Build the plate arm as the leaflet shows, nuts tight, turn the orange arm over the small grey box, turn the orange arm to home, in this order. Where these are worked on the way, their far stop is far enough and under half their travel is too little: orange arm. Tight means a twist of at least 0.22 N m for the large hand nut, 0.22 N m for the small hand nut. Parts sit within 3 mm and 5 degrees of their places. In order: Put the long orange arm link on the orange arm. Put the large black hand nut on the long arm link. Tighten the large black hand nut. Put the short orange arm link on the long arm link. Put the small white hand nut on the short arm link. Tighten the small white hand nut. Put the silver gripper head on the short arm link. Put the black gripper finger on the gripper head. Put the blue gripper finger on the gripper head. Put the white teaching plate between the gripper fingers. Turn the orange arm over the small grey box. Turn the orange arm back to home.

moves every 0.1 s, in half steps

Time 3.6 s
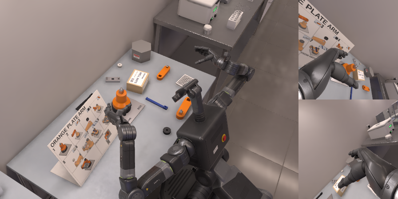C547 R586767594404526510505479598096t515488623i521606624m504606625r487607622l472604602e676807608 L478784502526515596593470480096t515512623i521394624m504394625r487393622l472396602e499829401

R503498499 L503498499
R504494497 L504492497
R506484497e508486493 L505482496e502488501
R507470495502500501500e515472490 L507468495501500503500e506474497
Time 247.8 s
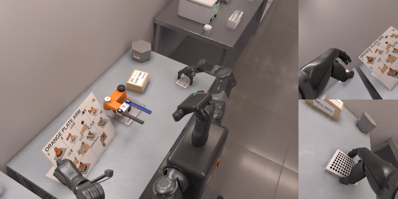C547 R585849627500600500420500560079t515501624i524594625m506595625r490540566l478539559e622768547 L434760392463585538559553439030t515476624i524431626m506431625r490460566l478460559e510752298

Rt500499500i500501500m500495500
Rt500499500i500501500m500495500
Rt500508501i500496501m500498500
Rt500517501i500492501m500497500r500500497l501501498
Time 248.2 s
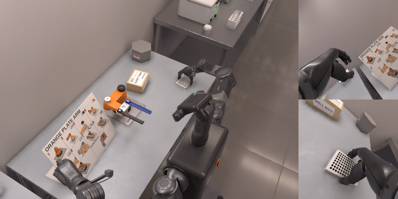C547 R585849627500600500420500560079t515499624i524594626m506593625r490540566l478539559e622768547 L434760392463585538559553439030t515476624i524431626m506431625r490460566l478460559e510752298

Rt501522500i499490501m500493500
Rt501519500r500500497l501501497
Rr500500497
Ri499489500m500491499l500500498
Rr500500497l500500498
hold
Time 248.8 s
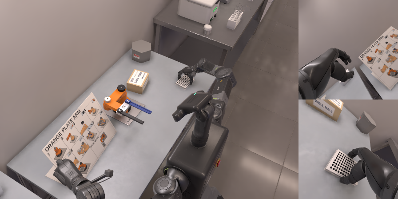C547 R585849627500600500420500560076t515502625i523593625m506593625r491540560l479540554e622768547 L434760392463585538559553439030t515476624i524431626m506431625r490460566l478460559e510752298

Ri500490501m500492500r499500497l500501498
hold
R495496497r500501498l500501498
hold
hold
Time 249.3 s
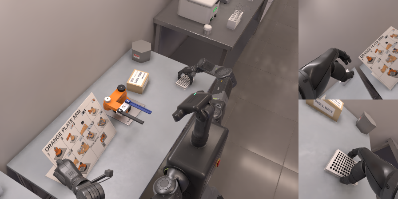C547 R585849626500600500420500560076t515502625i524593626m507593625r490541557l478541552e623768547 L434760392463585538559553439030t515476624i524431626m506431625r490460566l478460559e510752298

Rr500501499l500500499
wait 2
R497482498r499501499
R494460494500498500500
R487434483500494500500
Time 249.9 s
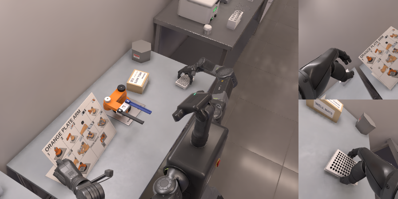C547 R584847626500600500420500560076t515502625i524593626m507593625r490542556l478541551e624767546 L434760392463585538559553439030t515476624i524431626m506431625r490460566l478460559e510752298

R477416467500490500500
R461410446500482500500
R451414429500476500500
R441428417498472499500e543500473
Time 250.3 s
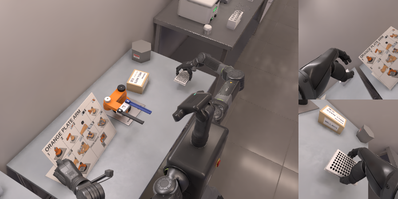C547 R578830617500600500414500551076t515502625i524593626m507593625r490542556l478541551e634765540 L434760392463585538559553439030t515476624i524431626m506431625r490460566l478460559e510752298

R435438411498468499500e535504478
R431448406498464499500e523506483
R432452404500462500500
R433456403498460499500
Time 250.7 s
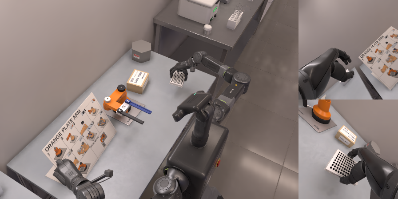C547 R568820602500600501406500534076t515502625i524593626m507593625r490542556l478541551e640766536 L434760392463585538559553439030t515476624i524431626m506431625r490460566l478460559e510752298

R431456402497458501500
R430458403497456501500
R432460404497456501500
R431458406498456499500
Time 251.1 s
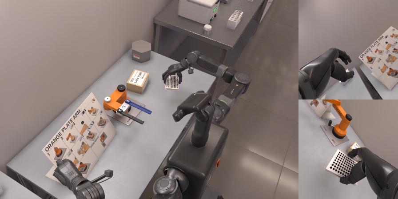C547 R555812584500600501400500507076t515502625i524593626m507593625r490542556l478541551e639765537 L434760392463585538559553439030t515476624i524431626m506431625r490460566l478460559e510752298

R436460409500456500500
R437460412499458502500
R437460412497458501500
R435460411498456499500
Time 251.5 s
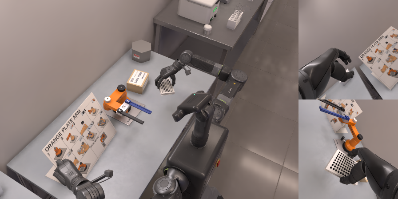C547 R542804564500600500403500475076t515502625i524593626m507593625r490542556l478541551e633764541 L434760392463585538559553439030t515476624i524431626m506431625r490460566l478460559e510752298

R435460408498456499500
R433458407500458500500
R435458408500458500500
R434458405500458500500e426478529 Le500500500
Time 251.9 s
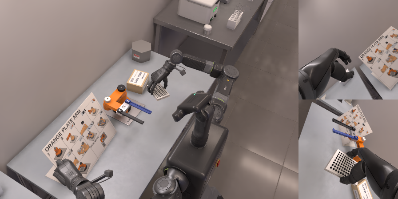C547 R529796546500600501414501449076t515502625i524593626m507593625r490542556l478541551e622763547 L434760392463585538559553439030t515476624i524431626m506431625r490460566l478460559e510752298

R432458404497458501500e418472527
R432456404497462501500
R432458404498464499500
R432462404500466500500t502518500i498490501r500501500
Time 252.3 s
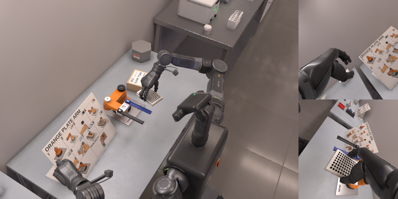C547 R516788528500600500431500428076t515502625i524593626m507593625r490542556l478541551e605757552 L434760392463585538559553439030t515476624i524431626m506431625r490460566l478460559e510752298

R431468402500468500500e395472507
R433484403499472502500e401474501
R437502407499476502500e408480496
R455528433499482502500
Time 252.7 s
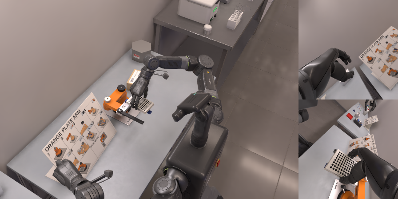C547 R503784509500600501446500416076t516502625i523593626m506593625r490543556l478541551e585752553 L433760392463585538559553439030t515476624i524431626m506431625r490460566l478460559e510752298

R474544465498490499500
R491534488
R500514500
hold
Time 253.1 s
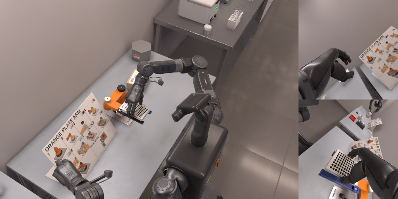C547 R500790504501600500450500413076t516502625i523593626m506593625r490543556l478541551e580754553 L433760392463585538559553439030t515476624i524431626m506431625r490460566l478460559e510752298

hold
Rt500518500i500490501
hold
hold
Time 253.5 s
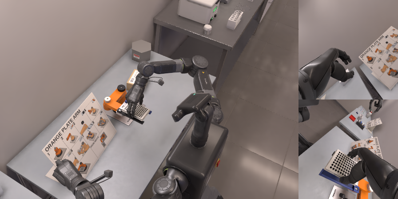C547 R500790504500600500450500413076t516502625i524593626m506593625r490543556l478541551e581754553 L433760392463585538559553440030t515476624i524431626m506431625r490460566l478460559e510752298

R501500503
R503500504
hold
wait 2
R499506506
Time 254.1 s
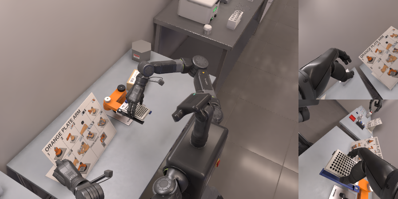C547 R500791504500600500450500413076t515502625i524593626m506593625r490543556l478541551e581754553 L434760392463585538559553439030t515476624i524431626m506431625r490460566l478460559e510752298

R500514512501498498500
R500516512
R499510506
R496506503t499518500i500490500
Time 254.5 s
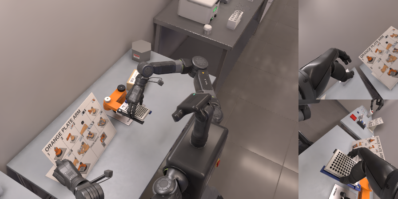C547 R500793506501600500451501413076t515502625i524593626m506593625r490543556l478541551e581755553 L433760392463585538559553439030t515476624i524431626m506431625r490460566l478460559e510752298

R496506503
R498506503
R500506504
R501504503
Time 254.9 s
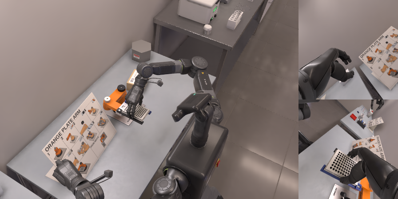C547 R500794506501600500451501413076t515502625i524593625m507593625r490543556l478541551e580756553 L434760392463585538559553440030t515476624i524431626m506431625r490460566l478460559e510752298

R500502500
R500502500
R502502501
hold
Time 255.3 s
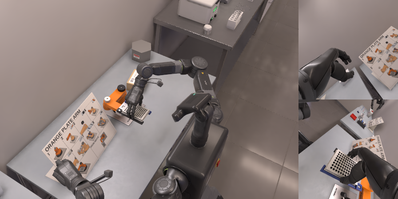C547 R500795506501600500451501413076t514502625i524593625m507593625r490543556l478541551e581756553 L433760392463585538559553439030t515476624i524431626m506431625r490460566l478460559e510752298

hold
Rt502518500i499490501
hold
hold
R502500501501502503500
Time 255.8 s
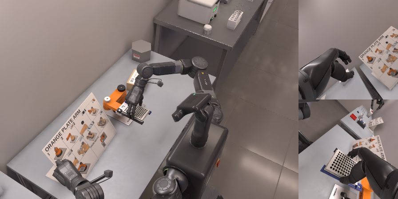C547 R500795506501600500451501413076t515502625i524593626m506594625r490543556l478541551e581756553 L433760392463585538559553440030t515476624i524431626m506431625r490460566l478460559e510752298

R501500498504504505500
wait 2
R499502502
R501502503
hold
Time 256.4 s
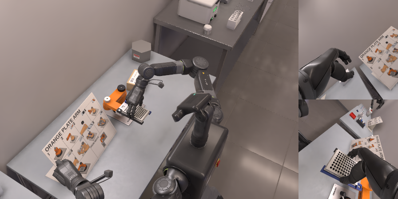C547 R500795506499600502449501414076t515502625i524593626m507593625r490543556l478541551e582756553 L434760392463585538559553439030t515476624i524431626m506431625r490460566l478460559e510752298

hold
Rt500509500i499495500m500496500
Rt500499500i500499500m500499500
Ri500501500m500501500
Rt500499500i500502500m500502500
Rt500499500i500502500m500503500
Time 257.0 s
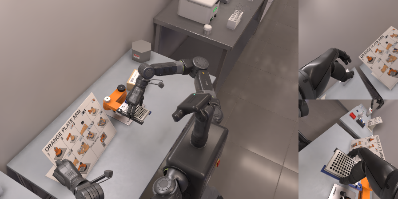C547 R500795506499600502449501414080t515500624i524595625m507594625r490543556l478541551e582756553 L434760392463585538559553439030t515476624i524431626m506431625r490460566l478460559e510752298

Rt500498500i500503500m500504500
Rt500491500i500508500m500510501r500498503l500500502
Rm500512500r500497504l500499503
R500500500m500511500r500498507l501498506
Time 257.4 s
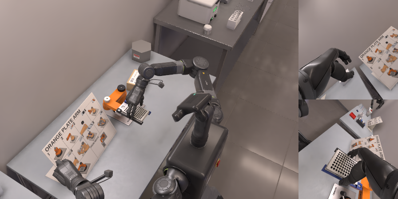C547 R500795506499600502449501414093t515494624i524602625m506600626r490542558l478541552e582756553 L434760392463585538559553439030t515476624i524431626m506431625r490460566l478460559e510752298

Rt500498500m500503500
Rm500498500r500500504l500500503
Rm500496500l500500502
R501496503r500500502
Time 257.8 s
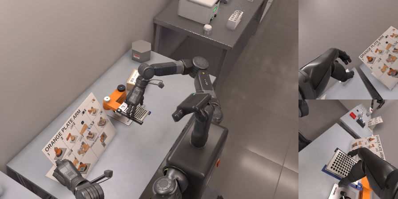C547 R500795506499600502449501414096t515490624i524603625m506604625r490540565l478540558e582756553 L433760392463585538559553439030t515476624i524431626m506431625r490460566l478460559e510752298

hold
Rl501500501
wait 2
R497488505
R490476513500502500500
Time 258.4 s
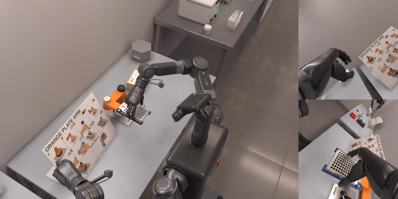C547 R500795506499600502449501414096t515490624i524603625m506604625r490540566l479539559e582756553 L433760392463585538559553439030t515476624i524431626m506431625r490460566l478460559e510752298

R477468528500508500500e492482498
R466472540500516500500
R462480547500528500500
R462488547498538499500
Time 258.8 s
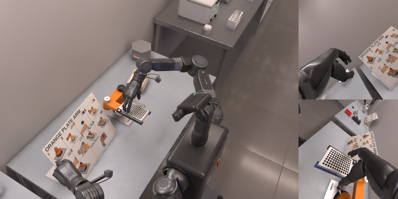C547 R494789513499600502441501419096t515490624i524603625m506604625r490540566l479539559e580753552 L433760392463585538559553440030t515476624i524431626m506431625r490460566l478460559e510752298

R465492542498542499500
R468494540500544500500
R471496534502544501500
R474496534499544502500
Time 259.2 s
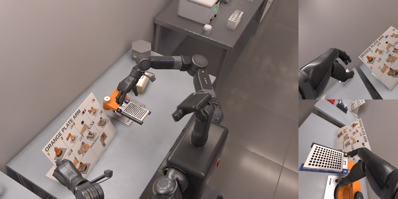C547 R488788520500600502420501440096t515490624i524603625m506604625r490540566l479539559e580752552 L433760392463585538559553439030t515476624i524431626m506431625r490460566l478460559e510752298

R475498532500542500500e504484497
R475498532500542500500
R473498531500542500500
R473500531500544500500
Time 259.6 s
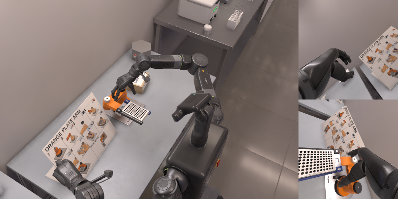C547 R483788526501600501407501464096t515490624i524603625m506604625r490540566l479539559e580749552 L433760392463585538559553439030t515476624i524431626m506431625r490460566l478460559e510752298

R476502530500544500500
R476502530500544500500
R476502530499544502500
R475504532501544503500
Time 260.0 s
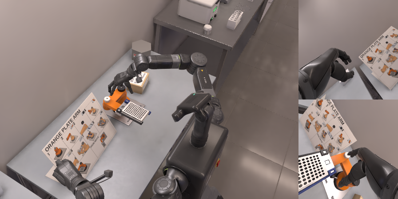C547 R478788532501600500400501493096t515490624i524603625m506604625r490540566l479539559e578748551 L433760392463585538559553440030t515476624i524431626m506431625r490460566l478460559e510752298

R475506532500544500500e481486494
R475508532500542500500e479484493
R472512533500542500500
R473518535500544500500
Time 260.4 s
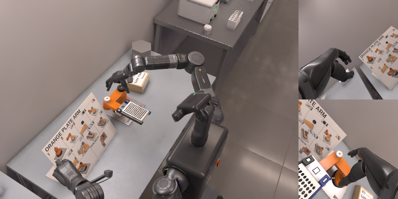C547 R473790538501600499402501522096t515490624i524603625m506604625r490540566l479539559e574745550 L433760392463585538559553440030t515476624i524431626m506431625r490460566l478460559e510752298

R472526533500544500500
R475534532500542500500
R483542522502530501500
R489544515502520501500
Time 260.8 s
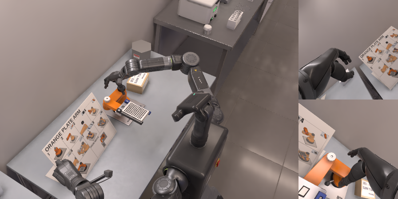C547 R469795543501600499411501545096t515490624i524603625m506604625r490540566l479539559e567746549 L433760392463585538559553439030t515476624i524431626m506431625r490460566l478460559e510752298

R496532507500510500500
hold
R502500501
hold
